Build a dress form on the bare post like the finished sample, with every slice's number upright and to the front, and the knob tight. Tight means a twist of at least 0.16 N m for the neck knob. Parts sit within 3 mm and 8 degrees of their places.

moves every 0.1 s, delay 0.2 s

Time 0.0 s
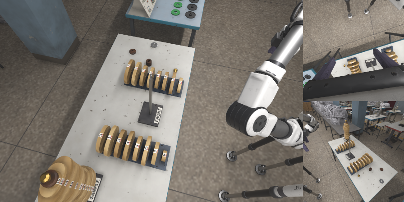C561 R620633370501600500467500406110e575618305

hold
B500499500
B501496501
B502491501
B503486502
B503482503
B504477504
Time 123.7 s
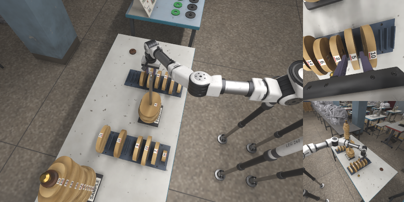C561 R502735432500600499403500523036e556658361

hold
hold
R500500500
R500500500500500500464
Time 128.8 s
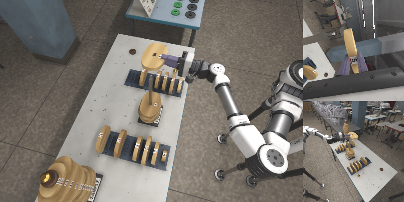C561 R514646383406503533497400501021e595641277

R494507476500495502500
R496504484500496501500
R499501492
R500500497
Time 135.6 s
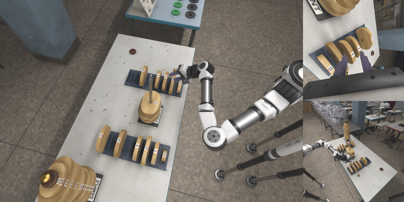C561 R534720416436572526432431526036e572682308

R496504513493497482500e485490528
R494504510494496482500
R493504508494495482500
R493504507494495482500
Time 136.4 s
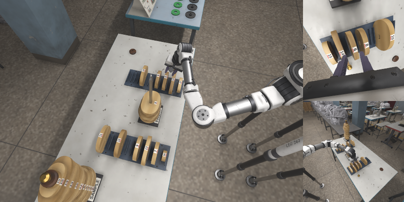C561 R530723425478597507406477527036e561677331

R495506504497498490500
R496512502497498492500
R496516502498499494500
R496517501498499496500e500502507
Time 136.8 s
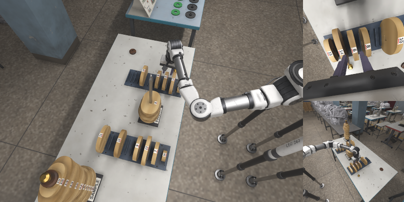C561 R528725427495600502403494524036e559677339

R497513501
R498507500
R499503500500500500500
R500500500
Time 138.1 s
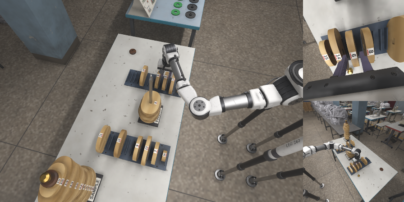C561 R527735427500600500403500523036e560680343

R501509500
R501505500
hold
hold
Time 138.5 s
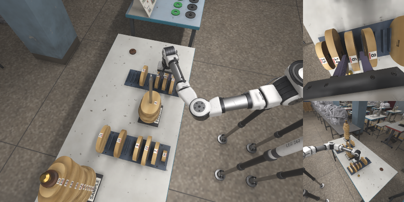C561 R527740427500600500403500523036e561682343

R500499500500500500464
hold
hold
hold
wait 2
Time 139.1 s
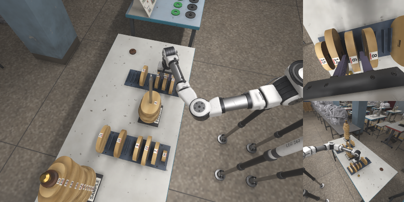C561 R527740427500600500403500523032e561682343

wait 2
R500496500
R500489500
R499478501
R500469501e495484500
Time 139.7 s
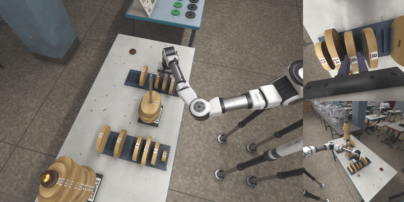C561 R527740427500600500403500523020e561682343

R500462501e494480500
R501459500e494479500
R501459500501500501500
R500460499501501503500
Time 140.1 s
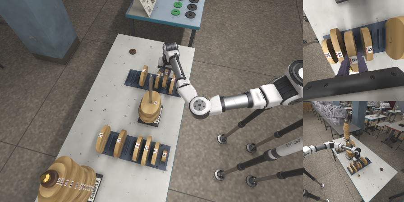C561 R527728427500600500403500523020e559677342

R498462498503502508500
R498464497504503513500
R499467496506503516500
R499471496506503517500e501487478
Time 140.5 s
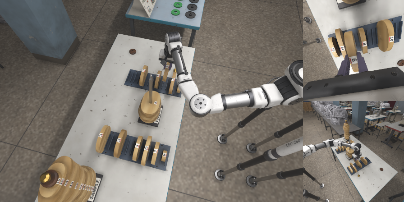C561 R527713427495600502403494524020e557670341

R499473496506504517500
R499473496506504518500
R499473495507504518500
R499473495507503518500
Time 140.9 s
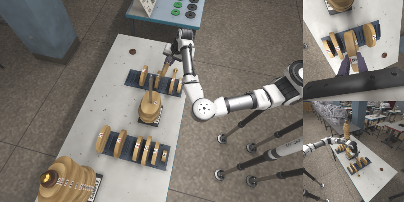C561 R526700425472595510409470527020e558665332

R498473493506503518500
R497472492506503518500
R497471490507503518500e508494475
R497470489507502517500e509495473
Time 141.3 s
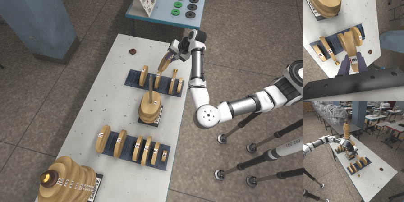C561 R526689423449584519421446527020e560663324

R495469486507502518500e511496472
R493469484507502518500e512499473
R492469481507501518500e514502471
R492468479507501518500e517504468
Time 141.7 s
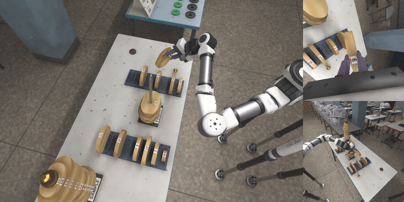C561 R524677418431567528438425524020e564661314

R491467476508501518500e521505467
R491468474508500518500
R490467471508500518500
R489467470508500518500
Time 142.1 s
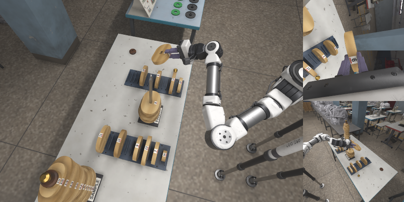C561 R521664410418544535459410517020e571662302

R488470467508499517500
R489473465507498516500
R489481464506496513500
R489488464504495510500e527517481
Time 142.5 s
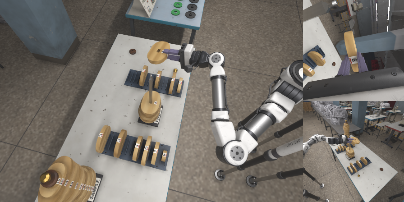C561 R517651398410519538482402507020e582668290

R490497464503494507500e525514485
R491503465502493504500
R491507466501493502500
R491507468500493502500
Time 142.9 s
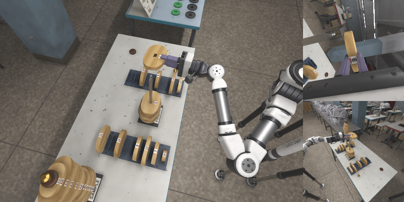C561 R513646383406503533497400501020e593674282

R493506476500494502500
R496504485500496501500
R498502493
R499500497
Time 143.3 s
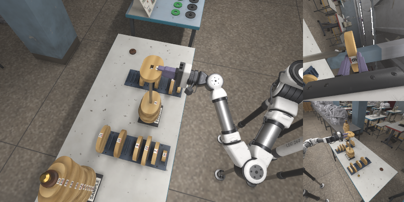C561 R510648371403500524500400500020e601680278

hold
hold
R500500500
R500502500
R500506500
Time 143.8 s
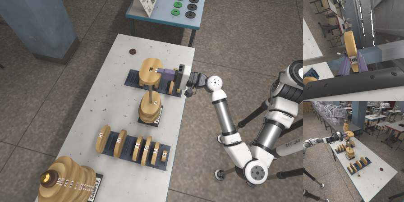C561 R510649369403500523500400500020e602680278

R500510500501500500500
R500512500
R501514501
R501514501
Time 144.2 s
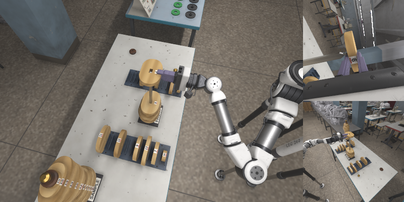C561 R510652369403500522500400499020e603682278

R500514501
R500513500
R500514500
R500514500
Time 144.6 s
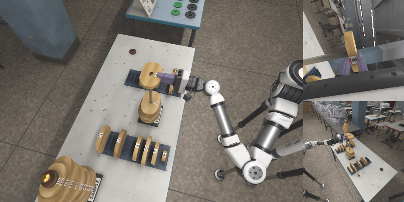C561 R510657369403500523500400499020e605687279

R499518500e507508501
R499524500e510512501
R499532500e515519504
R499540500500500499500e519527508
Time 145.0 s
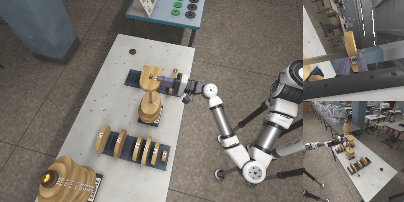C561 R510664369403500522500400499020e608691280

R499545501
R499546501
R499545502
R499545502
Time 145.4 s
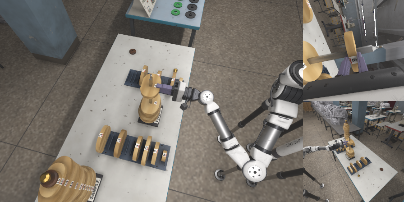C561 R510680369403500522499400499020e615701283

R499544502
R499542502
R499536502
R499528502
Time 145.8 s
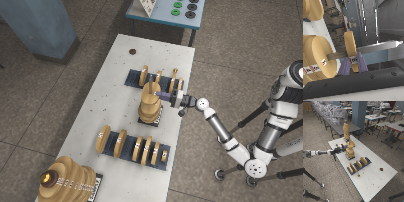C561 R510697369402500522500400499020e624711288

R499520501
R499515501
R500510501500501500500
hold
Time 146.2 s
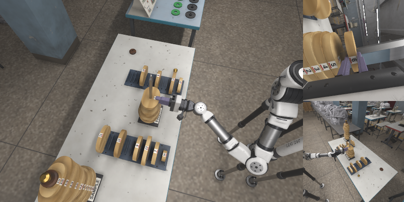C561 R510707369402500522500400499020e630717292

hold
hold
R500499501500500500515
R500499501500500500504
hold
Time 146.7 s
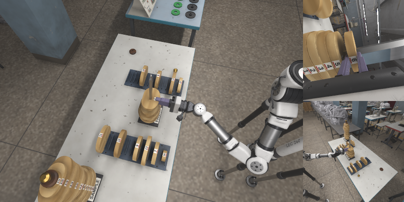C561 R510710369402500522499400499020e631718293

R500499501500501500500
hold
hold
hold
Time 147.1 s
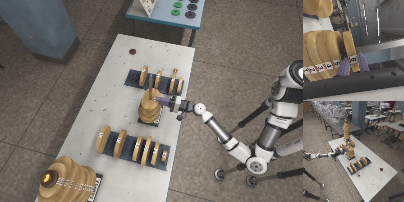C561 R510710370403501522499400500025e631718293

hold
R503499499
R506499497
R510500497
R511500497
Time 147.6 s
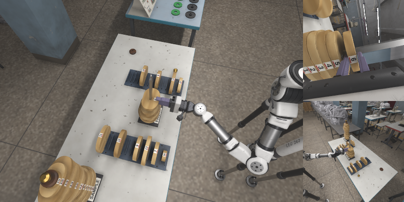C561 R510710369403501523499400500025e631718292

R512500497
R512499496
R512499496
R511501495500500499511
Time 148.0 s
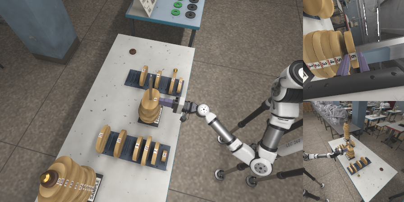C561 R515710368403501523499400500025e635717291

R509502494500499497500
R506502489499498495500
R502502483498498492500
R499503476498498489500
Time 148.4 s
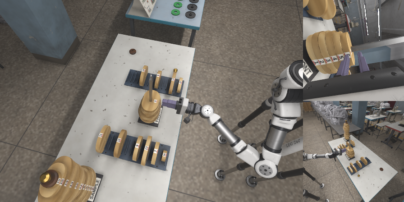C561 R519710366403502522498400499024e639716289

R498505470498497485500
R498506466497496483500
R498507464496495481500
R498507464497495481500
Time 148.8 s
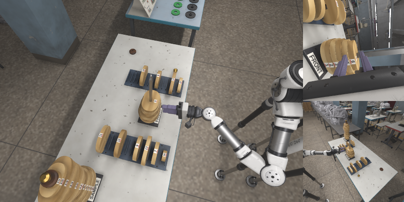C561 R519712356404520518480402502035e637704279

R498508466497496481500
R498508466497497481500
R497507468496498481500
R497506471496498481500
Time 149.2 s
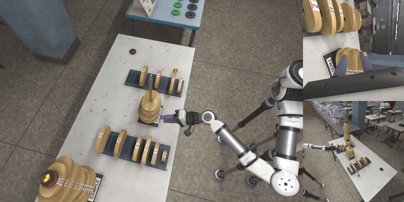C561 R519715342411545511455411504035e632684269

R497507474496499481500
R497507476496500481500
R496507477496501481500
R496506478497501481500
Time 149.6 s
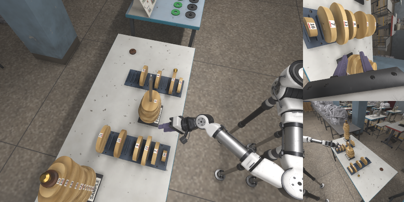C561 R518718330426567507434425507035e625660264

R496506480497502481500
R495506482497502481500
R494506484497503481500
R494506484497503481500
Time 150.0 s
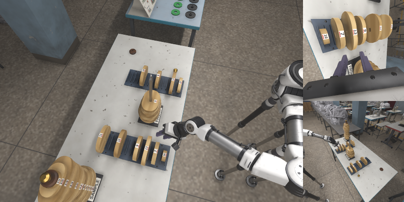C561 R516720321445584505417445511035e617639267

R494507484497503481500
R494507485497504481500
R495508487497504482500
R496508488497503484500e476506513
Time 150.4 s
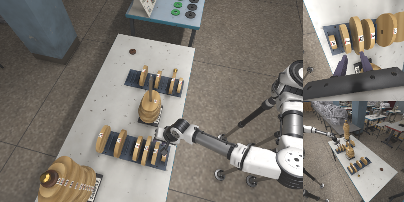C561 R514722316466594504407466516035e607632272

R497509490497502486500e478505513
R497509492498502489500
R498514493498502491500
R498518494498501493500
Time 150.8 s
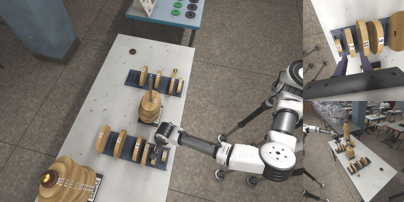C561 R512726310491600501403490521035e597634277

R498517496499500495500
R498513498
R499507498
R500503499
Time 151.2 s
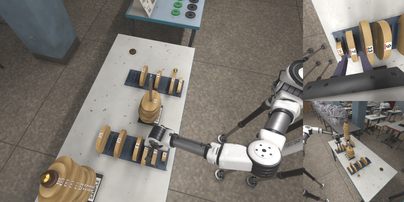C561 R511732308499600500403499523035e591640280

hold
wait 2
R500504499
R500509499
R499514499e497505502
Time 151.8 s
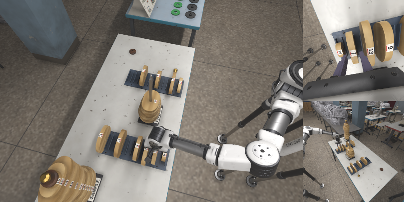C561 R511734308499600500403499522035e591641280

R499515498
R500514498
R501512499
R500508500
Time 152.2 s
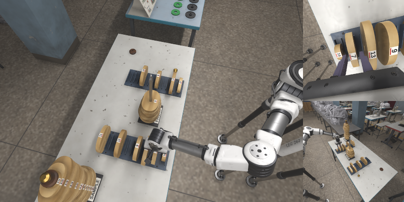C561 R511738307500600500403500522035e590643281

hold
R500500500
R501499500500500500465
hold
